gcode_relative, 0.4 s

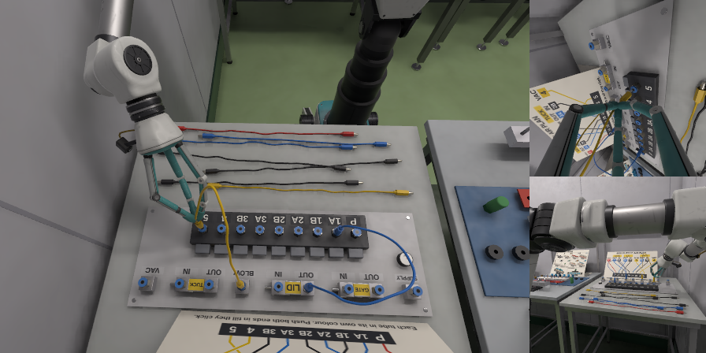R 583 -523 112, 68 27 -68, -63 68 -36, 0, tips 0 -4 200, 3 4 200, -5 4 201. Base. Camera 762 -381 654, -43 0 -90, 3 100 -1

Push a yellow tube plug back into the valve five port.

G91 G1 X-0.2 Y-0.7 Z-3.7 A0.0 B0.0 C0.0 S6.2
